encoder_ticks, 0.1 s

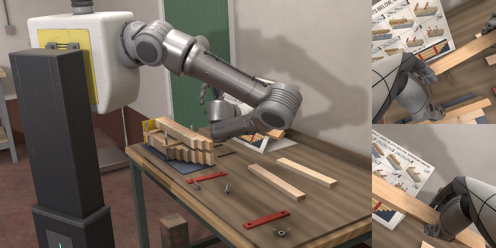R joints 18 63 -69 122 -35 -78 115, 541 -324 179, 55 -10 -83, 77 -33 55, 30, tips 15 27 134, 25 73 135, 6 74 135, -11 74 131. L joints 79 22 -81 98 70 -74 75, 560 -118 241, -44 5 -90, -84 33 43, 56, tips 13 -15 134, 25 -86 135, 7 -87 135, -12 -87 132. Torso joints 889. Base. Camera -906 -996 716, 79 54 -31, 54 -84 -8
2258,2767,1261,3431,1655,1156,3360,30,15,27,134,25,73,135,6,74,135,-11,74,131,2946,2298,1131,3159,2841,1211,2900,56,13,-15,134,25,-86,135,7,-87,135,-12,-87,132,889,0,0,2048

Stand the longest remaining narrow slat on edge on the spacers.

2268,2659,1216,3419,1511,1055,3311,15,18,61,122,23,55,130,6,65,132,-11,68,130,2981,2231,1153,3043,2945,1170,2853,56,13,-15,134,25,-86,135,7,-87,135,-12,-87,132,888,0,0,2048
